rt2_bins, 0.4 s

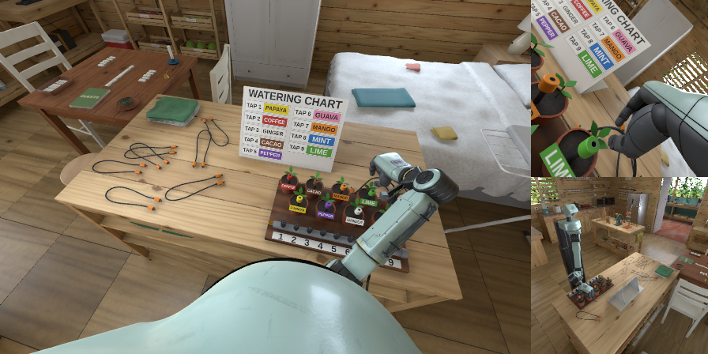R 660 -255 928, 28 -5 -96, 89 39 24, 9, tips 20 37 149, 21 76 150, 8 52 89, -13 48 80. Base. Camera 102 18 1548, 59 15 -79, 25 -97 0

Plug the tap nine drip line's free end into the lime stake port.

0 130 128 122 128 128 128 237 128 128 128 128 128 128 128 128 128 128 128 128 128 128 128
